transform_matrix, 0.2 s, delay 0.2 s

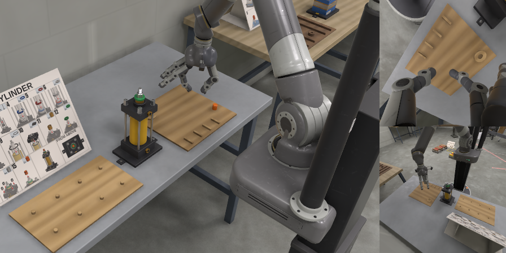R 564 -246 146, 1 2 -100, 81 59 1, 31, tips 0 -28 176, 30 125 157, 0 26 178, -30 124 157. Base. Camera -253 967 1101, 44 -65 -62, -78 -62 10
matrix: -0.589 0.808 0.006 0.564 0.808 0.589 0.016 -0.246 0.010 0.014 -1.000 0.146; gripper: 0.031; thumb: 0.000 -0.028 0.176; index: 0.030 0.125 0.157; middle: 0.000 0.026 0.178; ring: -0.030 0.124 0.157
base: 0.000 0.000 0.000

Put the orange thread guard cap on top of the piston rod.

matrix: -0.794 0.608 0.013 0.550 0.608 0.793 0.018 -0.322 0.000 0.022 -1.000 0.097; gripper: 0.032; thumb: 0.000 -0.029 0.176; middle: 0.000 0.027 0.178
